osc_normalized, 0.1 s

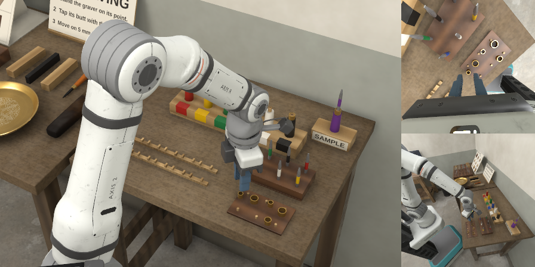R 330 -327 60, 0 0 -100, -99 -15 0, 25. Base. Camera -566 -135 1039, 73 -8 -68, -12 -99 -1

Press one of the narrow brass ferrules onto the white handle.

[-0.001, 0.000, -0.005, 0.000, 0.000, 0.000, 0.62, 0.000, 0.000, 0.000]
